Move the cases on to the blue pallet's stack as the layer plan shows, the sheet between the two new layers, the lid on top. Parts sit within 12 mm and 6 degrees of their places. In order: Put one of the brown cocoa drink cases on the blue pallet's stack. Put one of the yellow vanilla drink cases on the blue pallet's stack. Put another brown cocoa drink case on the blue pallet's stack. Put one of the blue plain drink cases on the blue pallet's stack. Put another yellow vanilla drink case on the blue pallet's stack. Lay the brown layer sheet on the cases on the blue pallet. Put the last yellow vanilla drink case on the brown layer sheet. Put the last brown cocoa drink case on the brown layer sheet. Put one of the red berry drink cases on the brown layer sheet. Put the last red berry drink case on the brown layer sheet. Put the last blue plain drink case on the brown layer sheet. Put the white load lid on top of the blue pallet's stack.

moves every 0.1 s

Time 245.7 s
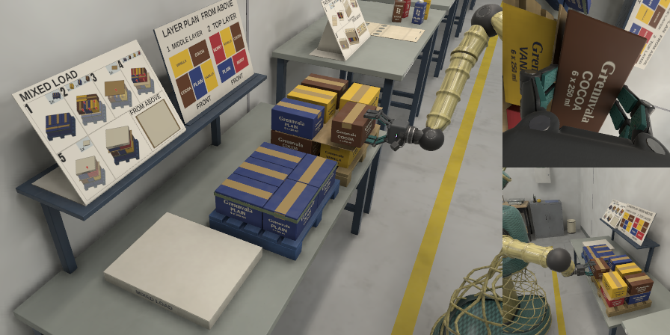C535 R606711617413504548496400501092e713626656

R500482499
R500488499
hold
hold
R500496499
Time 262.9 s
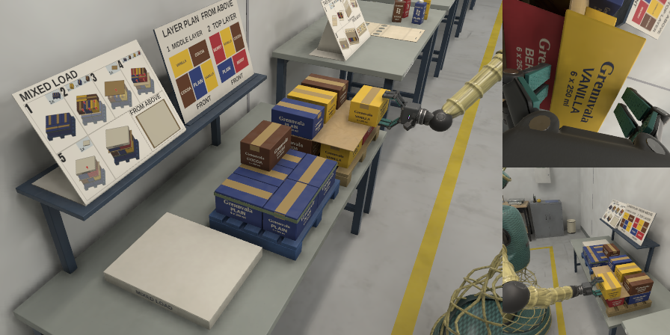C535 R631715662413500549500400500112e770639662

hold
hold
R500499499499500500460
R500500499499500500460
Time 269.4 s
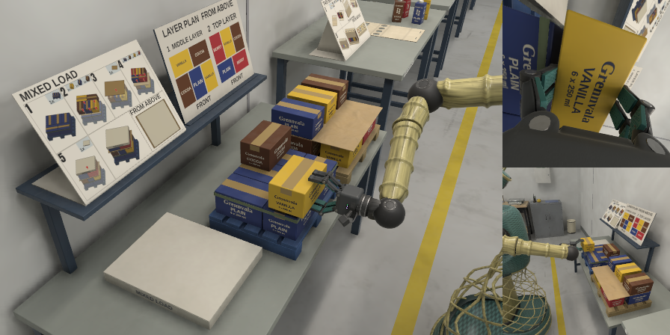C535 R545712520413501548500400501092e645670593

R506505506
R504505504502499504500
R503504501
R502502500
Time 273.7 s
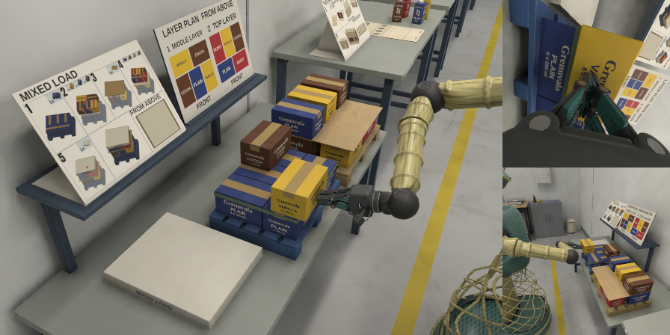C535 R553717518415526547477403513000e649673598

R481500510
R478499512
R478500512
R478500511
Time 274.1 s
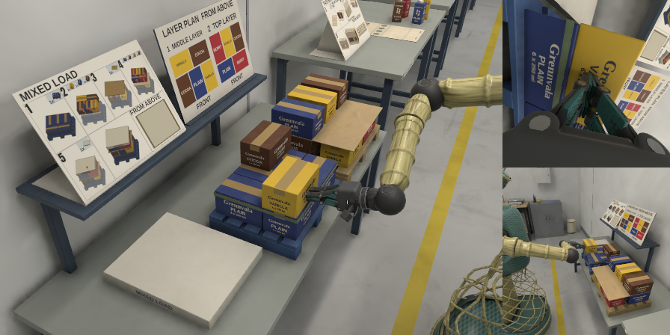C535 R544717522415526546477404513000e648671598

R478500511
R478499512
R478499512e499499499
R480499513
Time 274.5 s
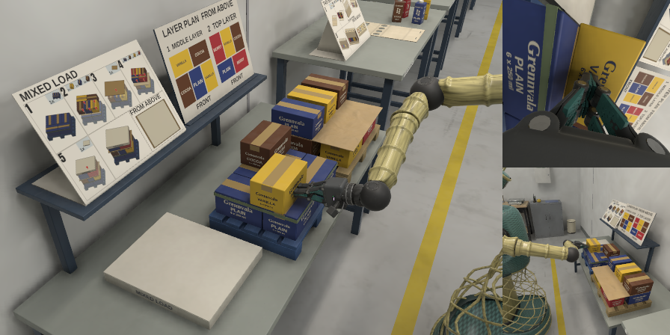C535 R537717526415526546477404513000e647670597

R481499513
R481499513
R479500512
R478500512
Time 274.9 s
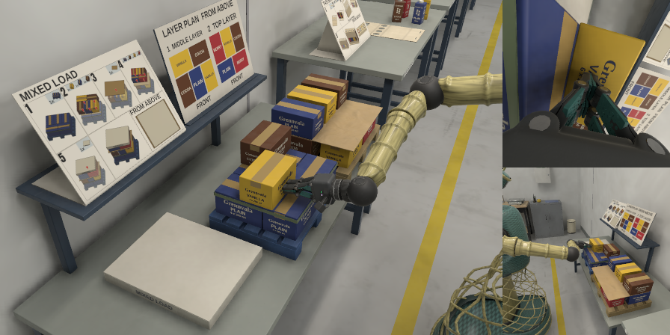C535 R527717532415526546477404513000e647669597

R477501512
R477501513
R477501514e497501495
R478500514e498501496
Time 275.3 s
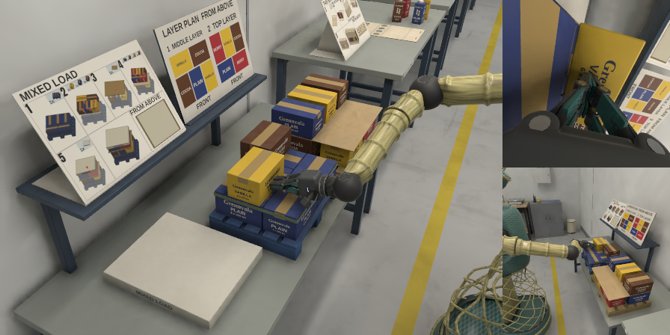C535 R518717537415526546477403513000e645668595

R479500513
R480500512
R482500510
R484500508
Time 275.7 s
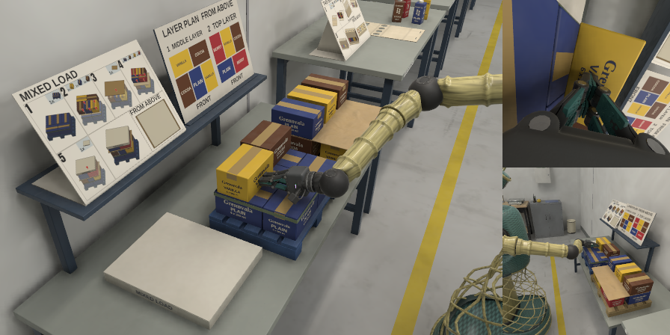C535 R509717542415526546477403513000e644667592

R489500506
R495500503
hold
hold
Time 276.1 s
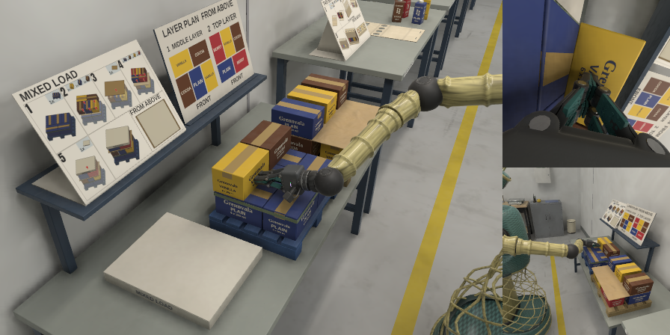C535 R506717544415526546477403513000e643667591

R505498498
R512495497
R517491503500500498500
R518486515499500497500
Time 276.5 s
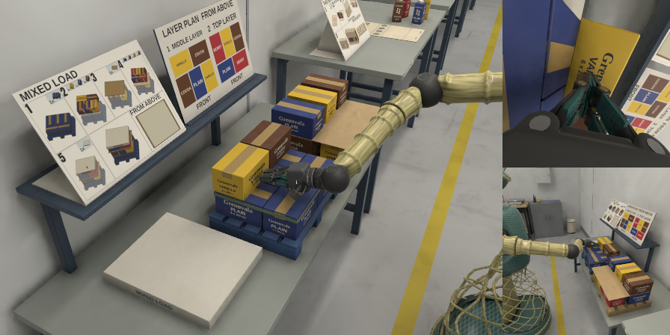C535 R512715544416528546476404513000e645665595

R521480529498500497500e518486536
R525475540497500496500e525482545
R526473544497500495500e527478545
R524471543497500494500e527475542
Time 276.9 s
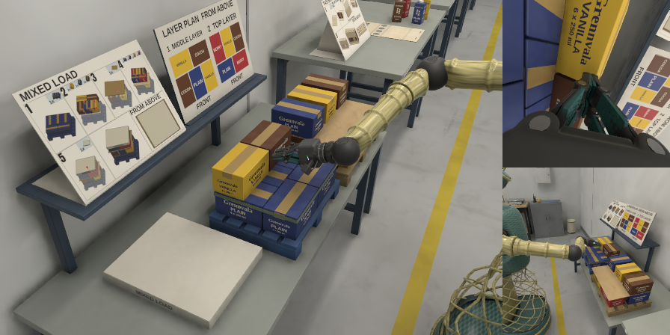C535 R522704561418535545470406517000e654658612

R522475543497500494500e528476539
R521477545497501494500e529478536
R521482549498501495500e531482534
R520487551497500495500e533483533
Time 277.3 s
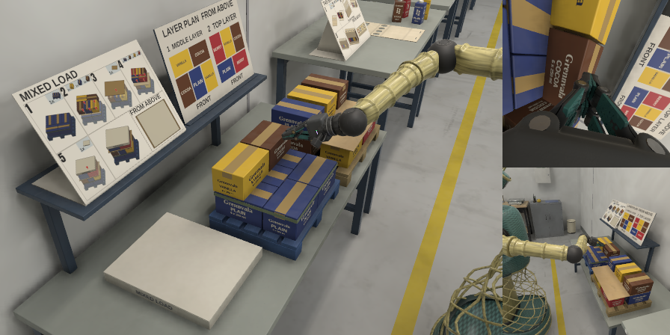C535 R532696580421543544463410521000e667649628

R518489553497500494500e535483532
R516489553497500494500e532485527
R514493552497500494500
R512496553497500495500
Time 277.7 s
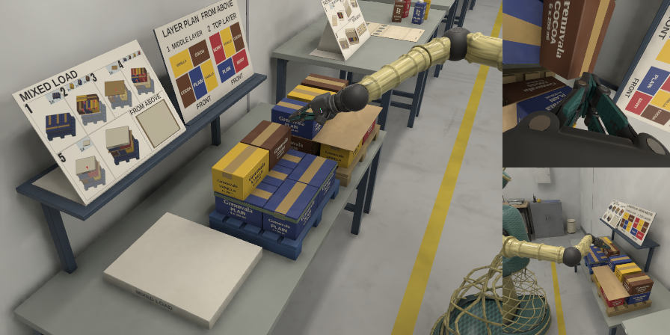C535 R538692603425551542455414525000e681642640

R511499553497500495500
R512501552497500495500e525490516
R512500553498500494500e526494515
R513501553497500494500
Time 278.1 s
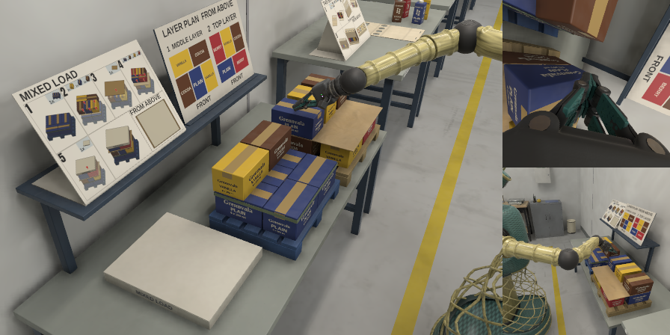C535 R543692626429559539449419528000e693638647

R512502554497500495500
R512504553497500495500
R510502553497500495500
R508500554498500495500e513495507
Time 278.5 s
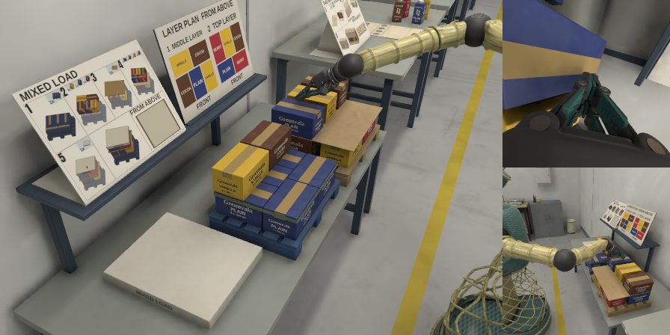C535 R548693649434565536443424532000e701633652

R506500552498500495500
R506500553497501495500
R505497555497501495500
R504498553497500495500e500500500
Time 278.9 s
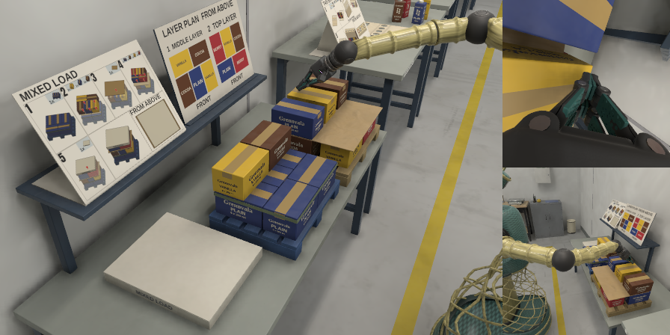C535 R551693673439572534438430535000e704631653

R503499554497500495500
R503502552498500494500
R503501553498500495500
R504499555498500495500e485509493
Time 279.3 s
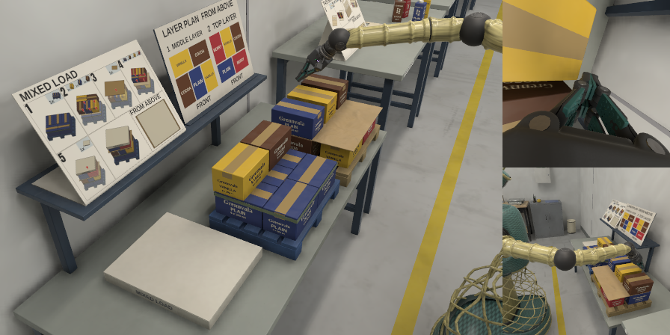C535 R552693696445578530432437538000e701632651

R505499554498501495500e482511490
R504500548498501495500
R503499537499500497500
R502500522500500498500
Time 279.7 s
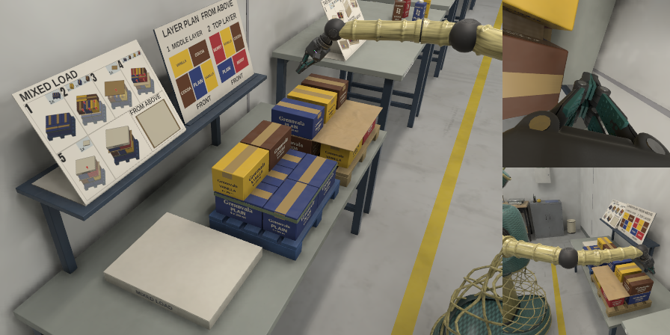C535 R554693715449582527429442540000e692636647

R501500510
hold
hold
R500499499
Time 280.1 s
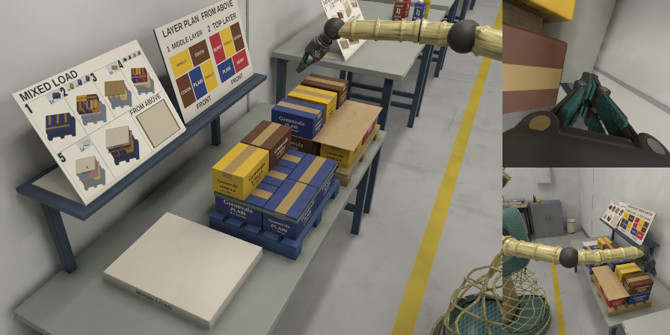C535 R554693717450582528428443540000e690637645

hold
hold
R499499500
hold
hold
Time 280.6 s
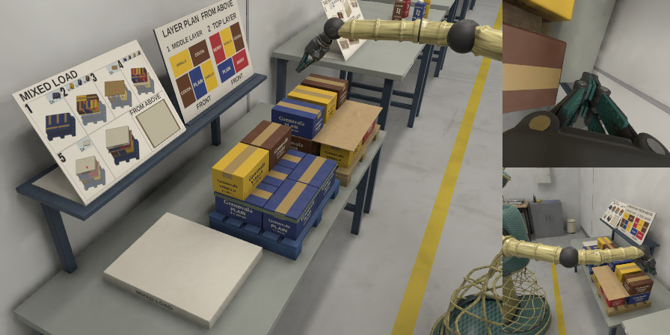C535 R554693717450582528428443540000e689637645

R500499499
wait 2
R500507500
R501514500
R501518500
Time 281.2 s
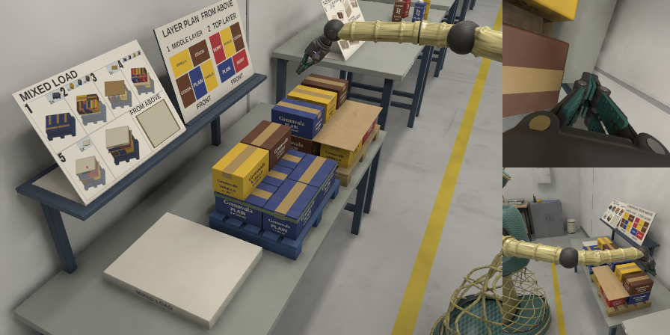C535 R554696717450582528428443540000e689638645

R500517501
R500516500499500500500
R502515498
R508510495
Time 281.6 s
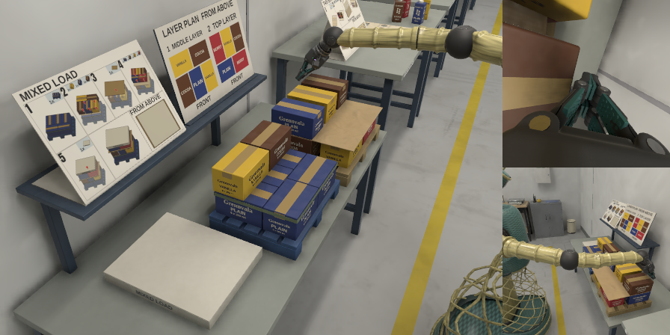C535 R554704717450582527428443540000e689642645

R516504492
R525501486
R532501481
R536501479500500500500
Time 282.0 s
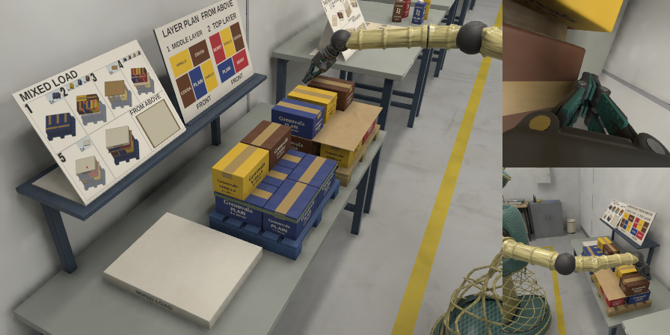C535 R563704711450582528429443540000e703639652

R538501479
R539500480
R538500481e544495513
R538499480e544498511
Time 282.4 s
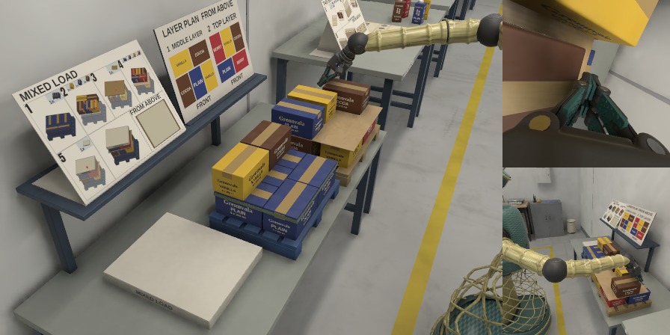C535 R578704703450582529429442540000e723635659

R538499478
R537499479
R536500480
R528500485
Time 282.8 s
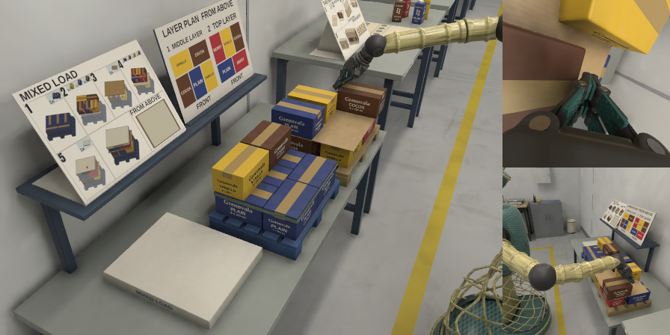C535 R594704695449581528429442540000e740633662

R519501489
R509501494
hold
hold
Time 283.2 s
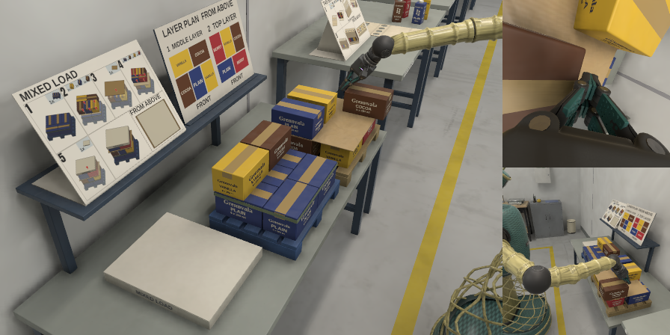C535 R598704692450582528429442540000e745633663

R500494500
R500486501
R503476500
R508472497e510492501
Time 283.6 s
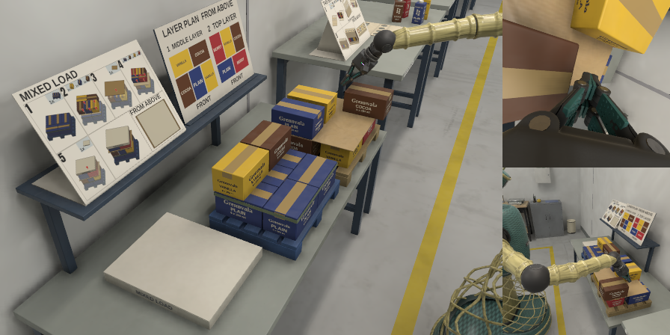C535 R600697692450582528429442540000e746630663

R519472489501500501500
R531475482502500503540
R540477478504500507540
R544480477505500509540e560502496
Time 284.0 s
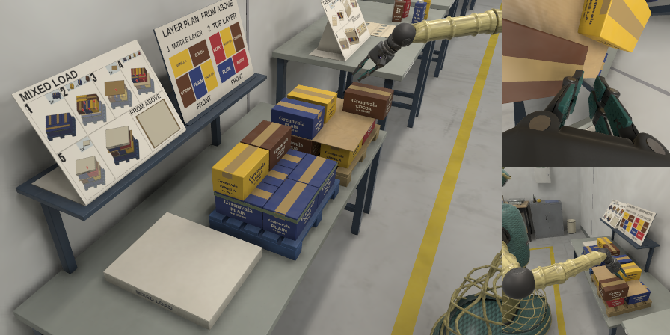C535 R614686684444577532433436537035e762627663

R545487476506500512540e564508493
R544493476507500514540
R542497475508500515540
R538503475508499515534
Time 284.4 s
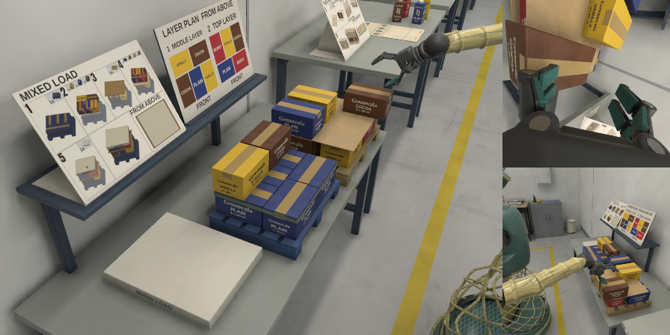C535 R632684674430560540448420529097e788631659

R533510479509499516500
R530515483509500516500
R523519487508500515500
R516523490507499514500
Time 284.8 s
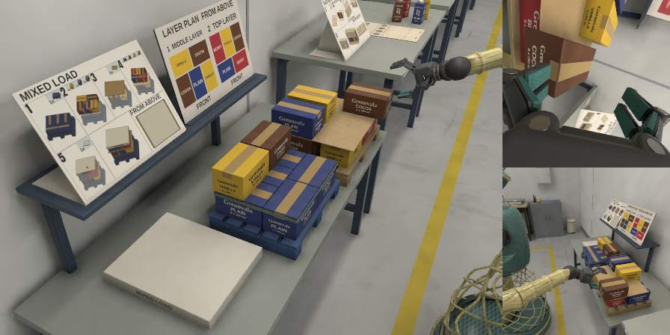C535 R644690667419538546467407518112e805640652

R510527492507499514500e512525492
R507531494507500514500e506528494
R504536494508500514500e500531496
R501540495508500514500e493536497
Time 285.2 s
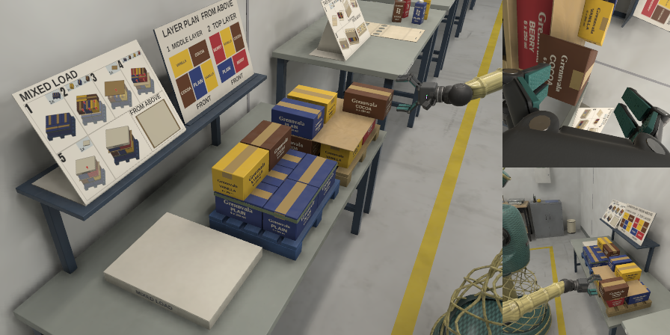C535 R646703665414516549486401508112e809651650

R498540497507500514500e489534499
R498533498506499511500e488528499
R500523498504499507500
R501512498502500503500
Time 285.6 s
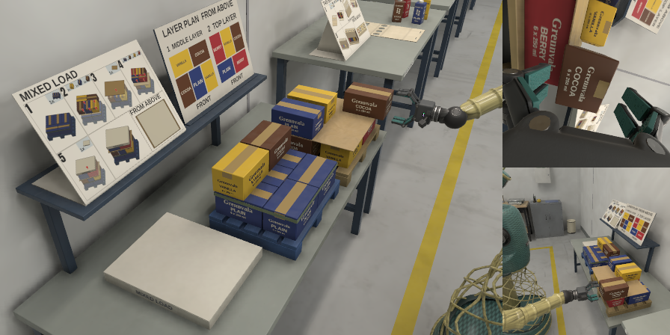C535 R646715664412501548500400501112e805662649

hold
R499500500
hold
hold
hold
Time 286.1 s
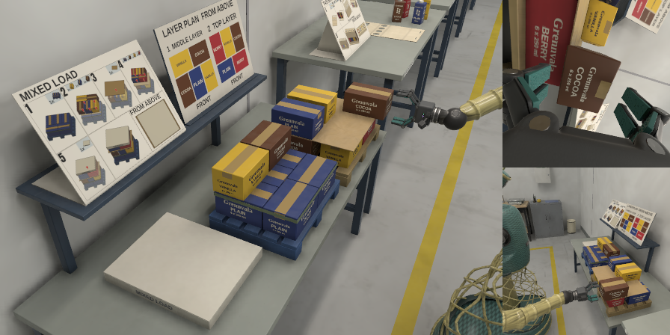C535 R646715664413500549500400500112e804663649

R496500503
R491501508
R484501511
R481501512
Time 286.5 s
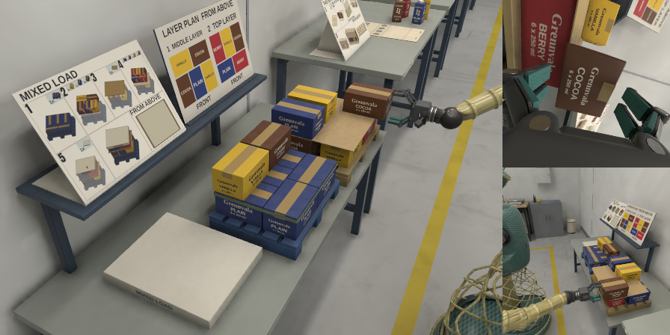C535 R642716667413500549500400500112e801664650

R482500511
R486499507
R493499503500500500500
hold
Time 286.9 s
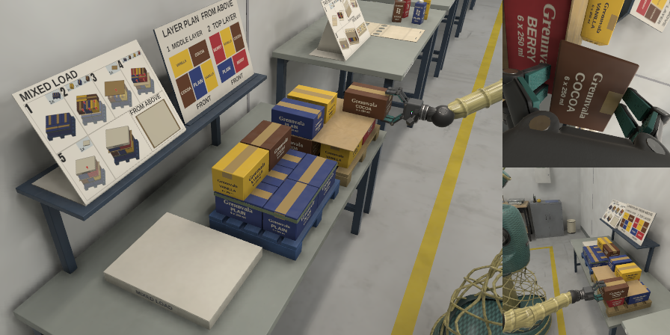C535 R637716671413500549500400500112e796665652

hold
R500500499500500500460
R500500499500500500460
R500500500500500500460
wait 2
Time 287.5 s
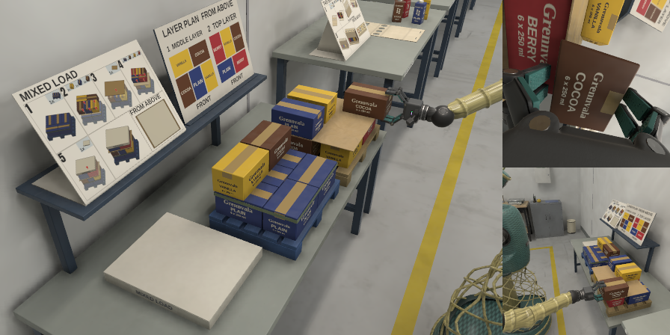C535 R637716671413500549500400500109e796665652

R499500499501500500460
R499501499500500500475
hold
R499500499
R500497500
